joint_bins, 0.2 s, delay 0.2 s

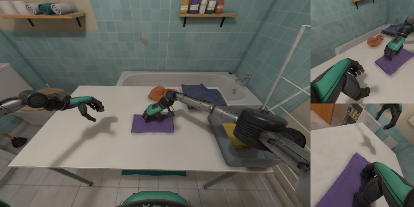R joints 65 20 -82 64 100 -53 -61, 512 16 25, 1 1 -100, -1 100 1, 52, tips 15 13 124, 21 80 125, 4 80 125, -13 81 122, -27 83 109. L joints 21 85 -31 115 90 -40 18, 445 281 168, -8 -35 -94, -98 21 0, 47, tips 15 -16 124, 21 -78 125, 4 -78 125, -12 -78 122, -28 -80 109. Torso joints 314. Base. Head 0 41. Camera 110 0 573, 71 0 -70, 0 -100 0

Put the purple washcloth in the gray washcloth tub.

127 127 128 126 128 128 126 139 128 128 128 128 128 128 128 128 128 128 128 128 128 128 128 128 128 128 128 128 128 128 126 128 128 128 128 128 128 128 128 128 128 128 128 128 128 128 128 128 128 128 128 128
